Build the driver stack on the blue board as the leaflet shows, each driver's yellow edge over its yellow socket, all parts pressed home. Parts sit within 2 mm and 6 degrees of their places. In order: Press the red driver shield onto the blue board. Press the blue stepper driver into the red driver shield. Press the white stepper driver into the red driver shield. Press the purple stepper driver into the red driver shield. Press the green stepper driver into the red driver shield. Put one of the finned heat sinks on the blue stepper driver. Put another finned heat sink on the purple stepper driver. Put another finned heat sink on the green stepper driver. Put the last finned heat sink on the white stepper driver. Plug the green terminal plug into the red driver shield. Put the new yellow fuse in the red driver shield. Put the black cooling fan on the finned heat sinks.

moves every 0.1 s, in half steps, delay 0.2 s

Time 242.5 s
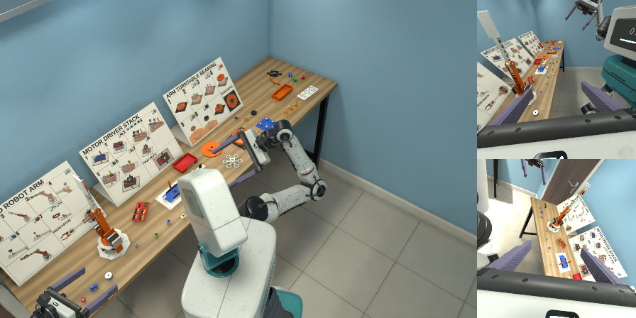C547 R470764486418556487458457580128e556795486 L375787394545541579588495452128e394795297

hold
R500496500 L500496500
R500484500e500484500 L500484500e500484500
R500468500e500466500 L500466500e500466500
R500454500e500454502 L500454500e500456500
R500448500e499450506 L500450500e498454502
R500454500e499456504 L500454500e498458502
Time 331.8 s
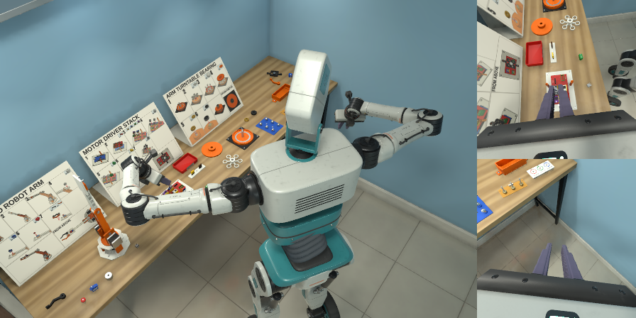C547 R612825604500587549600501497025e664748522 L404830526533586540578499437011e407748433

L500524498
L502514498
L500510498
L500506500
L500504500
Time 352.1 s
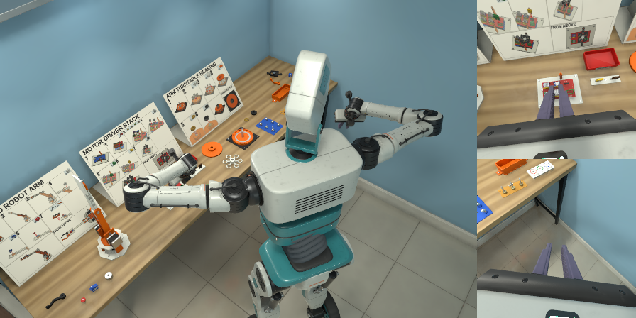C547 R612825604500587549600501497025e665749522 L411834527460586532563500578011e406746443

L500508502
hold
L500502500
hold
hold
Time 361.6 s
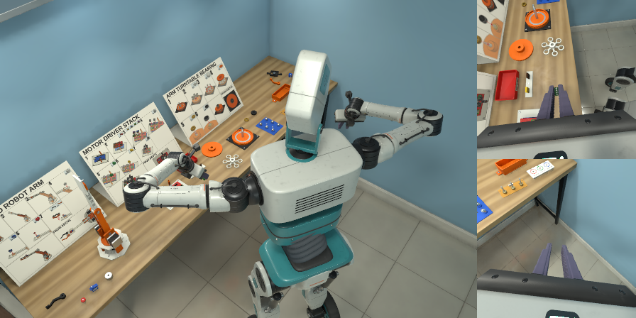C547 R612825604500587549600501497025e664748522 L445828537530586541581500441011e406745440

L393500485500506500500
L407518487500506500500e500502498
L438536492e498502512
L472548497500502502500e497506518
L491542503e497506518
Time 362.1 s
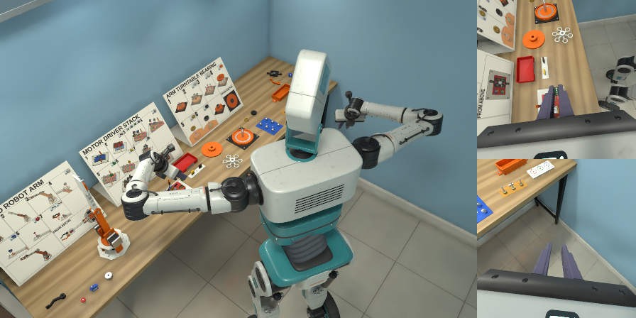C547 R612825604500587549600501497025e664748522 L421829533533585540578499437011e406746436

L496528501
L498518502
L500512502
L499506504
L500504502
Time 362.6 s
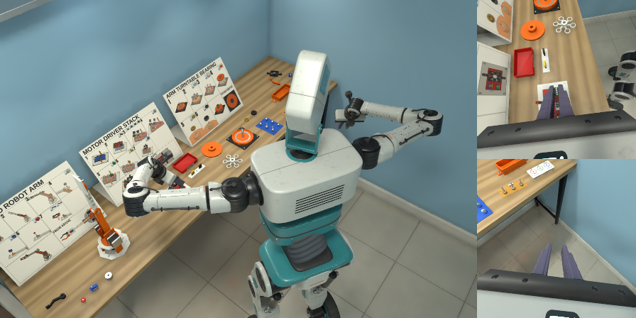C547 R612825604500587549600501497025e664749522 L420837533533586540577500436011e406747439

hold
L500500500
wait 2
L498502502
L498504502
L498504502
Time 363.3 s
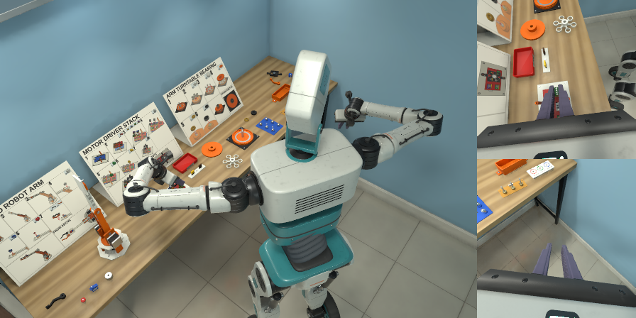C547 R612825604500587549600501497025e664749522 L419837534533586540577500437011e406748440

L500504500
L500508500
L500510500
L500510500
L500512500
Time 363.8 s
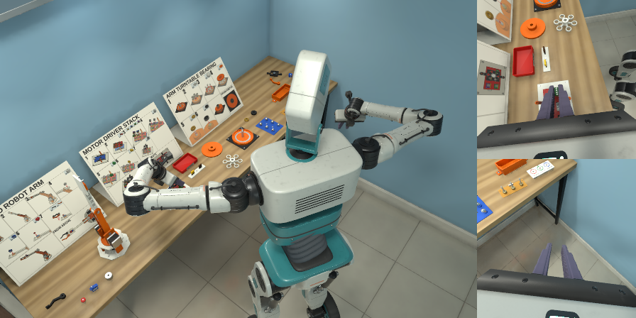C547 R612825604500587549600501497025e664749522 L419839534533586540577500437011e406748441

L500516500
L498520500
L498524500
L498526500
hold
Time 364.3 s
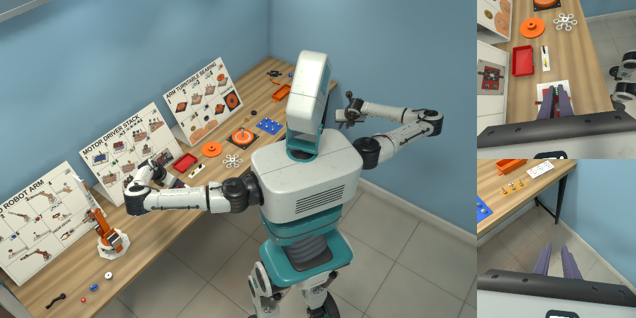C547 R612825604500587549600501497025e664749522 L419840534533585540577500436011e406749441

hold
hold
L500512500
L500504500
L500502500
hold
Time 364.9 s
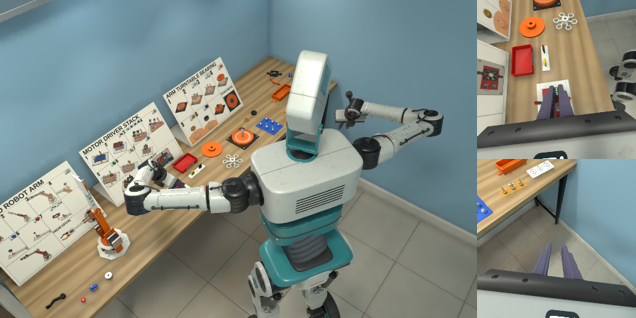C547 R612825604500587549600501497025e664749522 L419840534533586540577500436011e406749441

hold
L500502502500500500515
L500502502500500500507
hold
hold
L500500500
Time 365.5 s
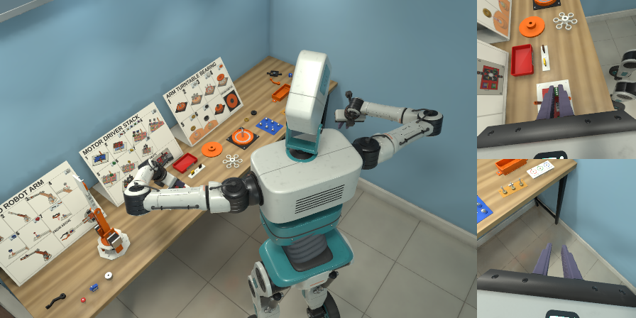C547 R612825604500587549600501497025e665749522 L419841534533586540577500436018e406749441

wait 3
L500482500
L500462502500500500503
L501442506
L506434515
L511450544503500496496
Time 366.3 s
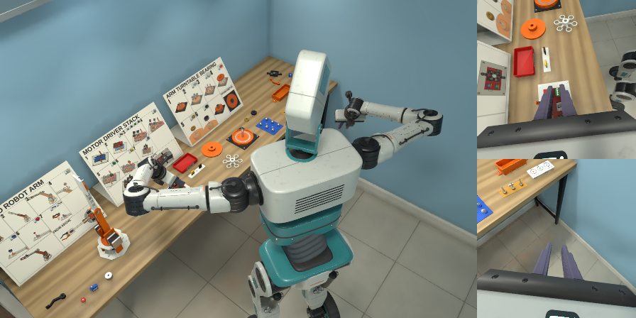C547 R612825604500587549600501497025e664749522 L419835534533586540577500437018e406747439

L519476572505500495500
L521504572505500495500
L519522556505500497500e504506553
L513526532e504504535
L510522516
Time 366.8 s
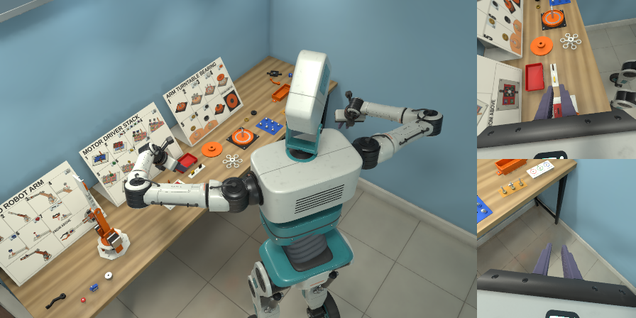C547 R612825604500587549600501497025e664749522 L423828548536583542577499436017e407747451

L505516505
L504508503
hold
hold
hold
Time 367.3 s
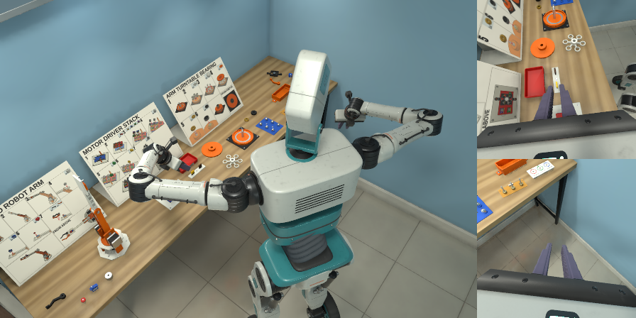C547 R612825604500587549600501497025e664748522 L425832552536583543577500437017e407747454

L505510505
L510522512
L513532518
L517538521
L515536519
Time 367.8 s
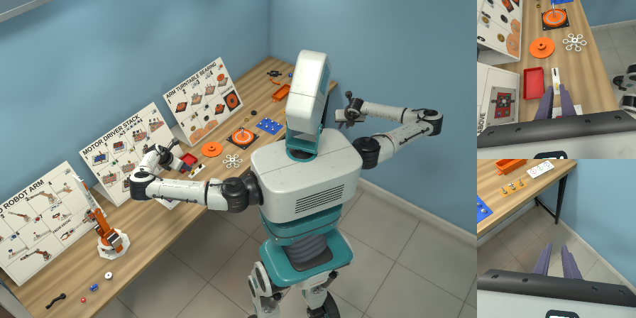C547 R612825604500587549600501497025e664748522 L427836554536583543577500436017e408749457

L512532516
L508524511
L505516509
L503508505
L504504503
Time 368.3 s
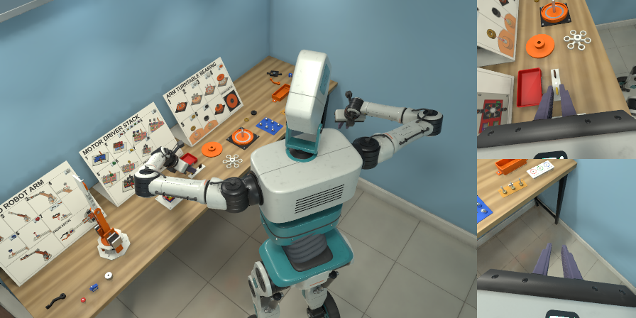C547 R612825604500587549600501497025e664748522 L430844558536583543577500436017e409753463

hold
L500502500
hold
hold
hold
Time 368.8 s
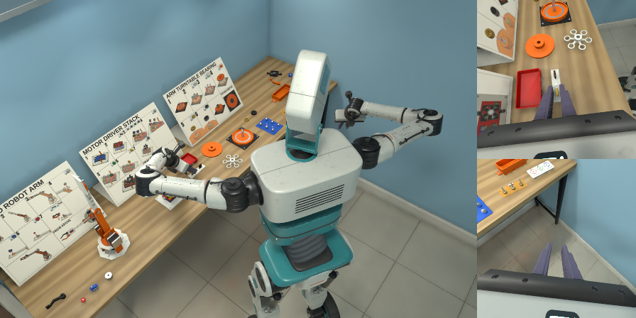C547 R612825604500587549600501497025e664748522 L430845558536583543577500437017e409753463

L500500500500500500483
hold
hold
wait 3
L500496500
L500488500
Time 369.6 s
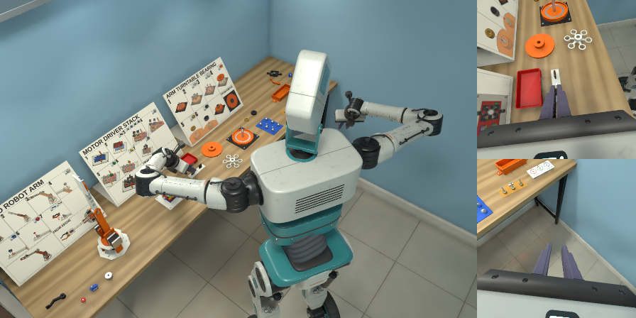C547 R612825604500587549600501497025e664748522 L430845558536583543577500436004e409753463

L500476500
L500466500
L500466500
L502474500
L502484500
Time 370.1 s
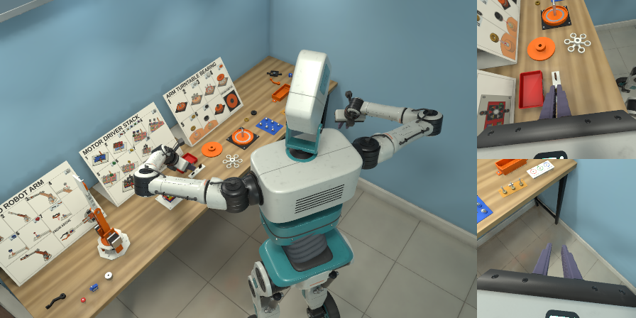C547 R612825604500587549600501497025e664748522 L430839558535583543577500437004e409750462

hold
hold
hold
L498484500
L496466497e497480493
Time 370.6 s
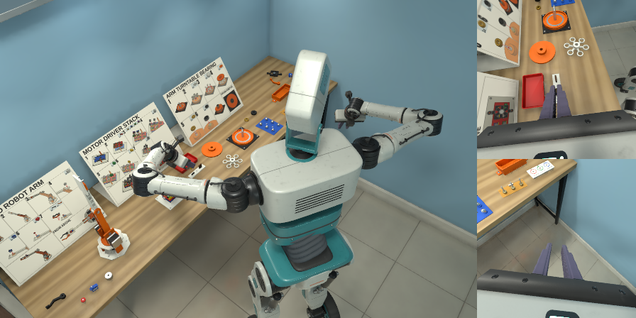C547 R612825604500587549600501497025e664748522 L430836558536583543577500436004e409750461

L484454483
L471454465
L451466439
L438480421
L442500422
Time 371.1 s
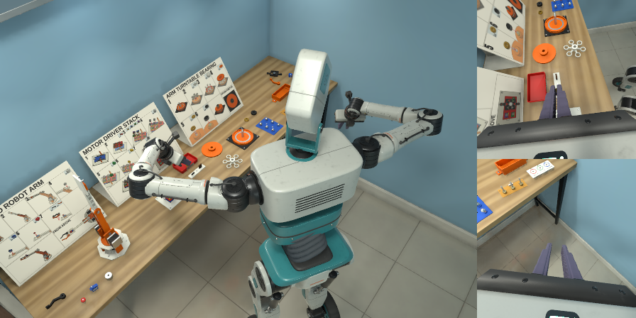C547 R612825604500587549600501497025e664748522 L424826551535583543578500437004e407745451

L451518437
L469534465
L486542488
L498536500
L500524500
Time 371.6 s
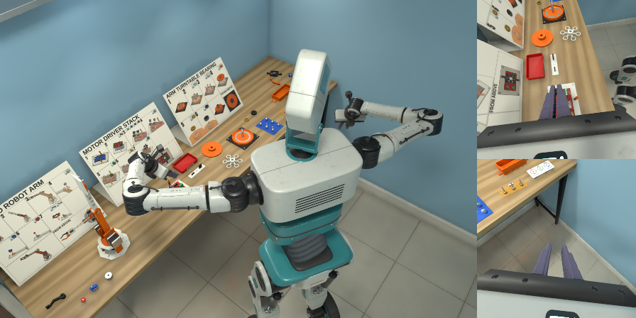C547 R612825604500587549600501497025e664748522 L413831537536583543577500436004e406748441

L500516500
L500510500
L498506500
L498504500
hold
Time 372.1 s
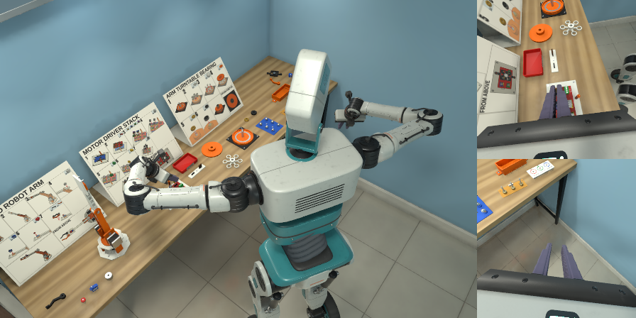C547 R612825604500587549600501497025e664748522 L413835537536583543577500436004e406749442

hold
L500504498
L498508498
L498510498
L500510500
L500510500
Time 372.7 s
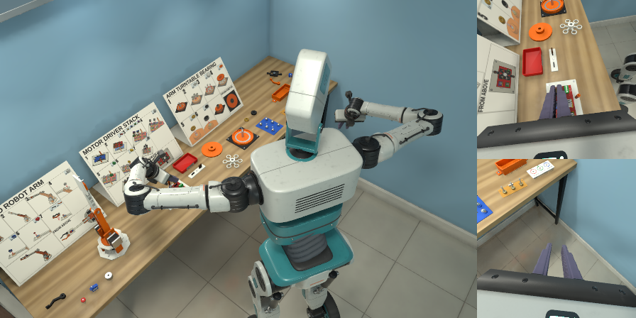C547 R612825604500587549600501497025e664748522 L413837537536583543577500437004e406749442

L500508500
L500510498
L500512498
L500516498
L500518498
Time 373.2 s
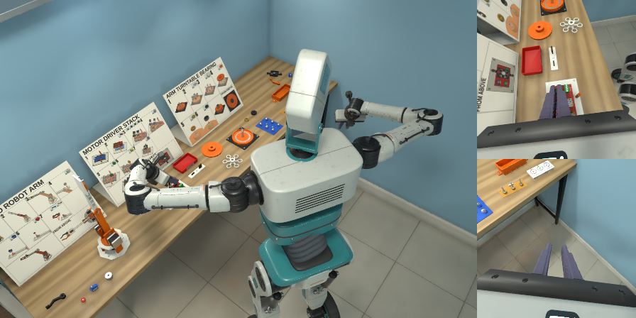C547 R612825604500587549600501497025e664748522 L413838537536583543577500437004e406750443

L500520498
L498520498
hold
hold
hold
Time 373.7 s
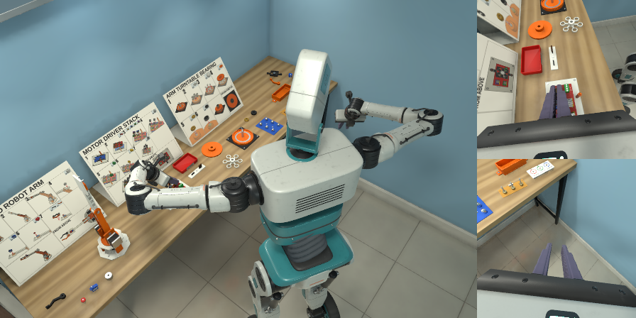C547 R612825604500587549600501497025e664748522 L413839537536582544577500437004e406751443

L499510496
L498504498
L498502498
hold
hold
L498502498500500500515
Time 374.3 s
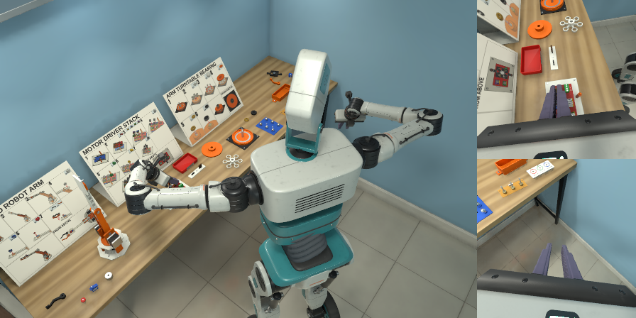C547 R612825604500587549600501497025e664748522 L413839537536583543577500436004e406750443

L498502498500500500507
hold
hold
hold
hold
hold
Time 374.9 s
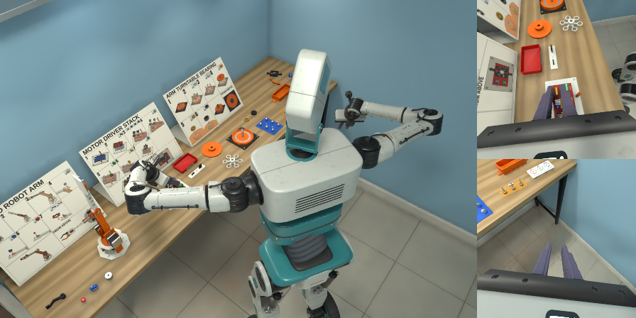C547 R612825604500587549600501497025e664748522 L413840536536583543577500437011e406750443

L502500500
hold
hold
hold
R506492487500496500500 L500484500
R513480470500490500500 L502464500
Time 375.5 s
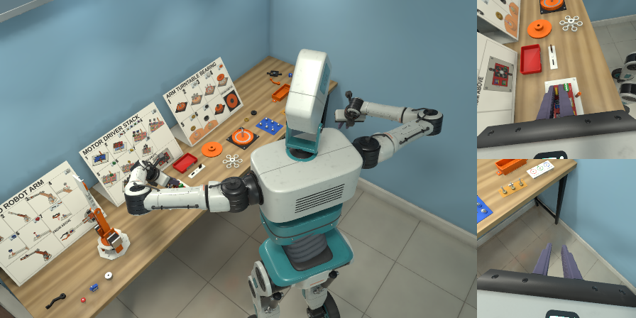C547 R612825604500587549600501497025e664748522 L413840536536583543577500436011e406750443

R521462445502480500500 L510438500500502500500
R529446422502472500500e523494445 L519420497500506500500e499474480
R529432407502468500500e534494364 L540408488500514500500
R526422401506464503500e527496344 L560408479500520500500e501492482
R518414404506464503500e510500411 L573416473500524498500e502486474
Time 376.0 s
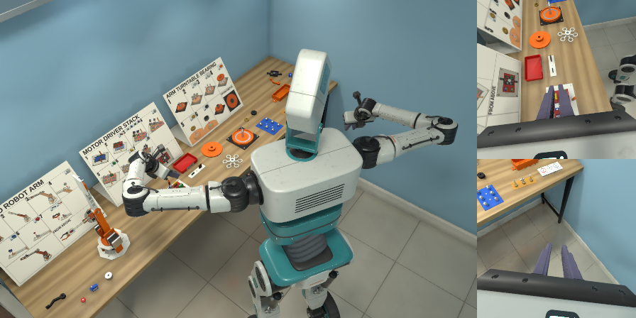C547 R618813588491587549599500517025e673745499 L418822536538583542574500433011e406745437

R509408410504464503500e496502374 L573426473500524498500e504486488
R502406411505464505500e487510380 L562444482500520498500e504488490
R496402412506464503500e483522406 L547462485500516498500e501496496
R485398417504464503500e485528441 L526478490500510498500
R477396417501466504500e489524466 L511494496
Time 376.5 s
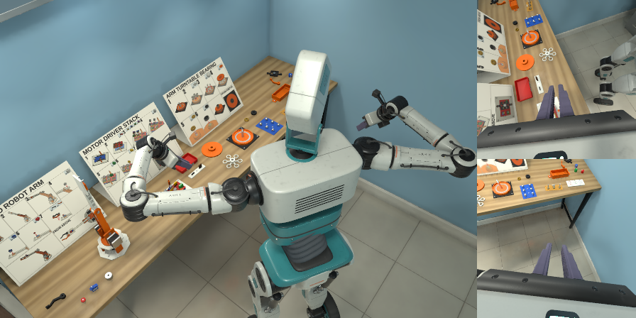C547 R621788563473583548588500548025e672748465 L435804530545582534560501420011e407743432

R472394421501466504500e497518495 L504498499
R470392424502466502500
R461394431500466502500
R452394433498466502500
R445396440498468502500
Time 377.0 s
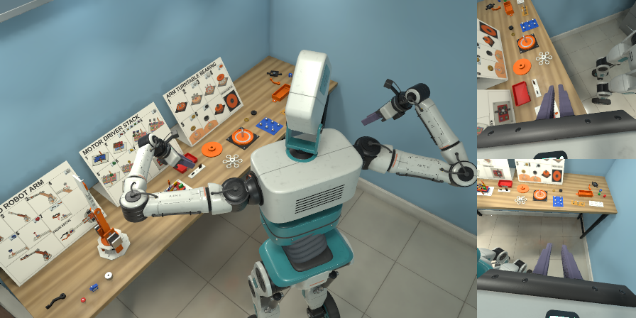C547 R613759542458582540569500572025e672751464 L436803529546582533559500419011e407743432

R442402446496470499500
R448420459496476499500
R460442473498482502500e496460576
R474466484498488502500e497472528
R487484492e498480502
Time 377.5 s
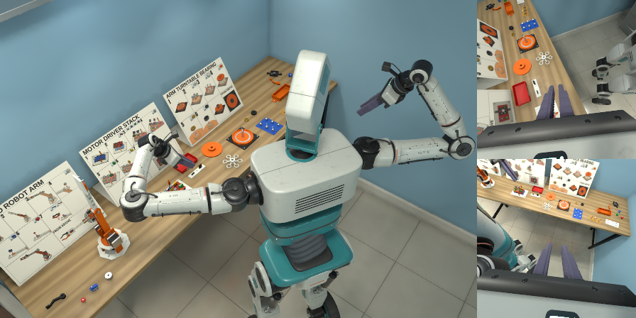C547 R600736530452583529550500586025e674740488 L436803529546582533559500419011e407743432

R494492497
hold
hold
hold
B501500498
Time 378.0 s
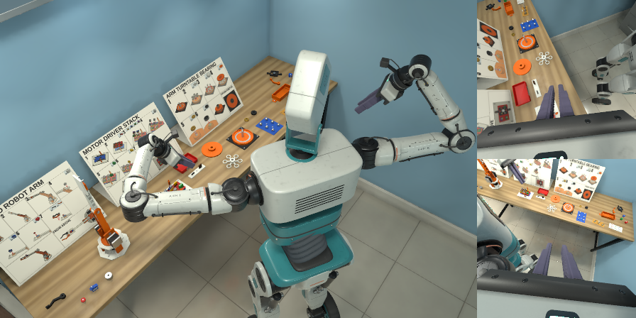C547 R598734528451583527548501587025e674737489 L436803529546582533559500419011e407743432

B502500492
B504500482
B507500473
L502500502 B509500464
B511499456
L502500502500502500500 B513499448
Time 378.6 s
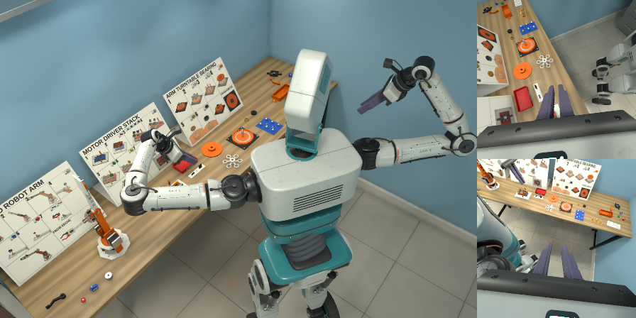C547 R603734527453583530555501583025e675737481 L442803540549582530552500415011e405743445

R502500498 B514499441
B516499435
B517499430
B518499426
B519499423
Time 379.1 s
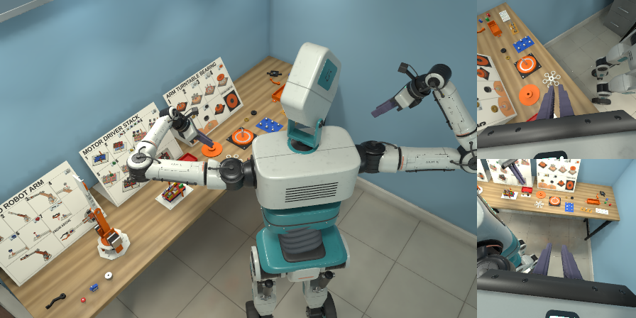C547 R616734520460583540571501571025e677737458 L460803566554582519533500405011e405743486

L502500500 B519499421
B519498420
B519498419
B520499420
B519499423
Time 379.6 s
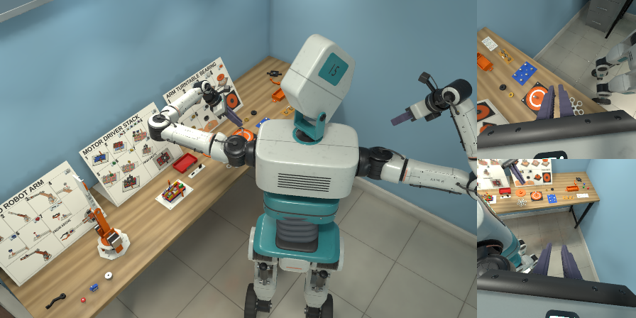C547 R631734506473583550589501546025e671737428 L496803596557582502503500400011e420743537

B518499427
B517499431
B515499436
B514499442
L498498500 B512499449
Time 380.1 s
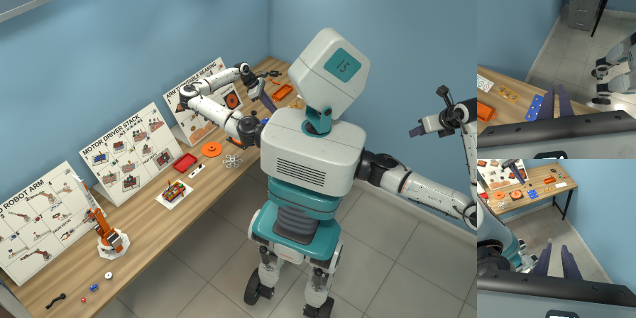C547 R641734489488583555598501520025e658737404 L537803614555582485475500403011e446743577

B511500457
L498500500 B509500465
B506500474
B504500483
R500500500 L496500499500498500500
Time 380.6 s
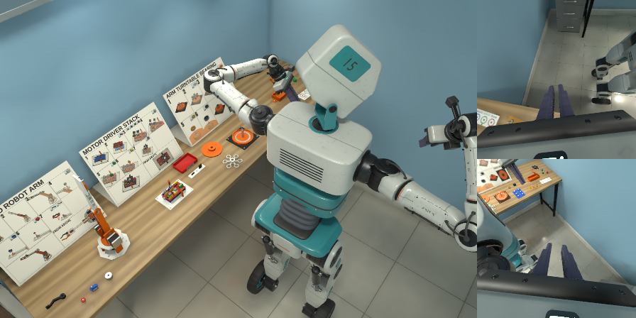C547 R644734478498583556600501503025e648737393 L562803618552582476459500409011e465743595

hold
hold
L500498500
hold
hold
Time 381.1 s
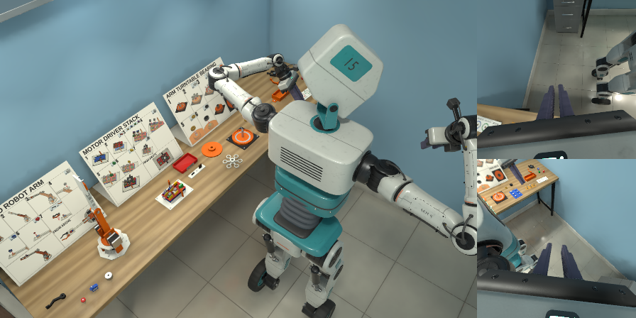C547 R644734477499583556600501501025e647737392 L565803619552582476458500409011e466743596

hold
B501500501
B506500503
B513500507
B522500511
B530500516
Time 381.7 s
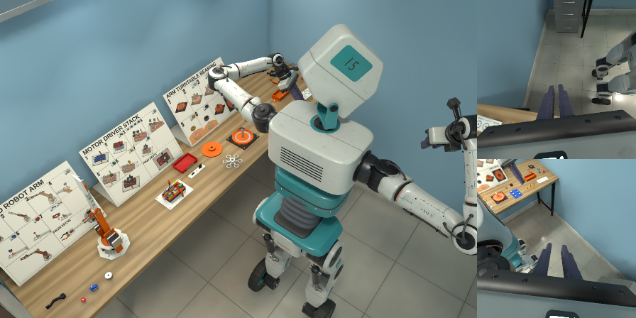C547 R645734478499582556600501502025e650737395 L565803620552582476459500409011e467743598

B537501519
B543501523
B549501526
B555501529
B560502531
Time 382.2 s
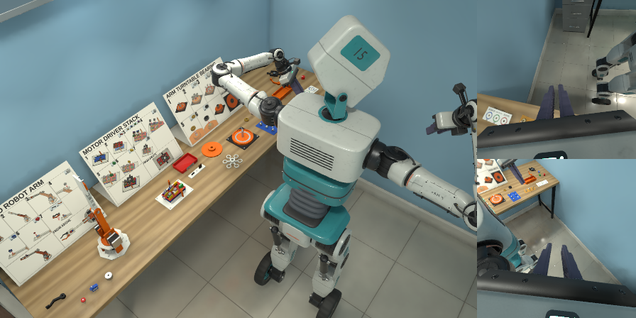C547 R658734501494583556600501509025e669737420 L567803636553582480465500406011e471743607

B564502534
L498502502 B566502536
R500500502 B568503536
B570503537
L500500500 B571502537
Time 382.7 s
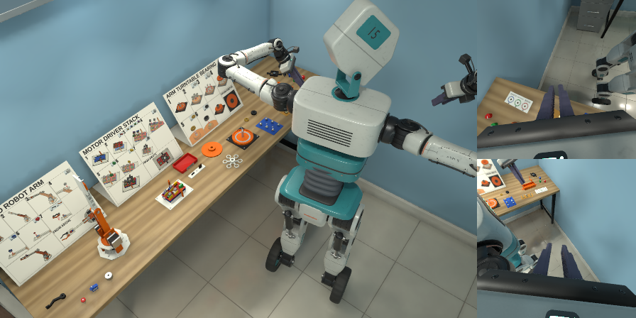C547 R676734542487583555598501521025e698737464 L569803664555582487478500403011e477743624

B570502537
B568502536
B566502535
B563502534
B559502531
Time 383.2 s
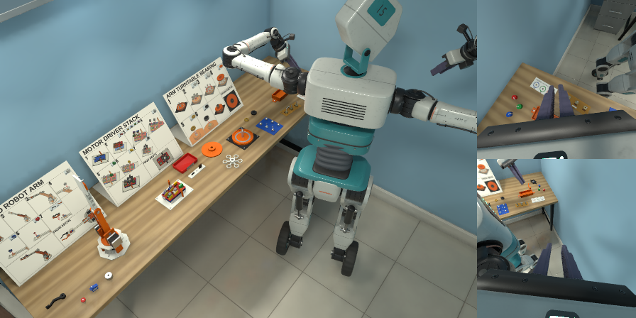C547 R689734590480583552594501535025e722737516 L566803696557582495491500400011e481743643

B554502529
B548501526
B542501522
B536501518
B528500515
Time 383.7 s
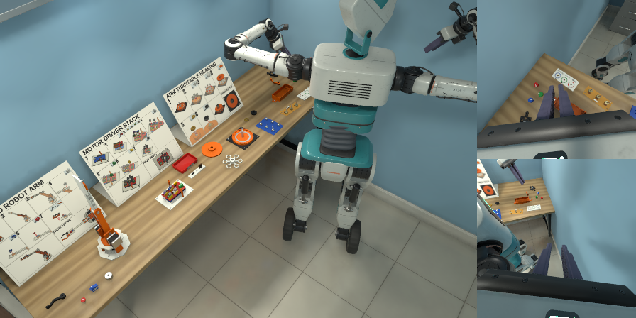C547 R694734629474583550589501545025e735737556 L560803720557582501503500400011e482743658

L500500500 B520500511
B513500507
hold
R500500498
hold
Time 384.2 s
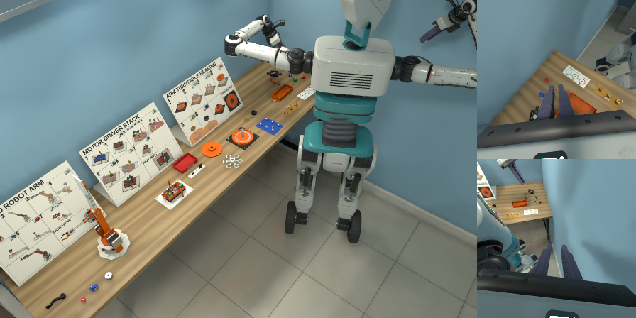C547 R696734644472583549587501549025e739737571 L558803730557582504507500400011e482743663

hold
R500500502
hold
hold
hold
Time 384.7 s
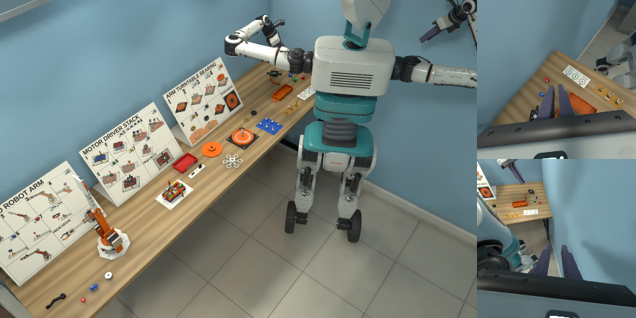C547 R696734644472583549587501549025e739737570 L558803730557582504507500400011e482743663

L500500502500496500540
L497500506500488500540
L493498515500470502540
L492498525500450502540
L489498533500438502531
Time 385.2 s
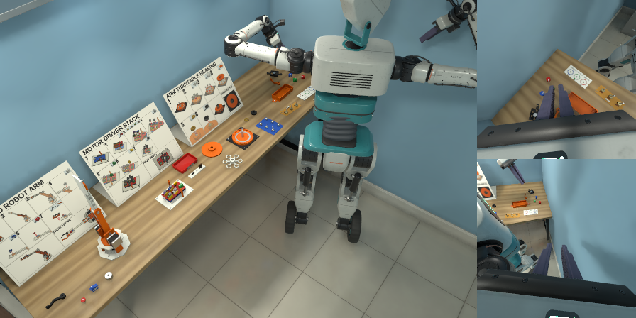C547 R696734644472583549587501549025e739737570 L557803732555583510518499402033e481743661

L486496536500434502500
L484496534500434502500
L483498532498434502500
L481500529498436502500
L481500529498436502500
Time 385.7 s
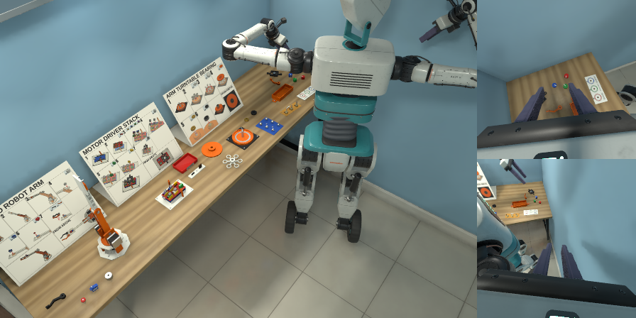C547 R696734644472583549587501549025e739737570 L554802741539584538571500429064e479745657

L481500527498434502500
L481500527498432500500e522478542
L479502527498430500500e526474551
L477502527498428502500
L478504523496428499500
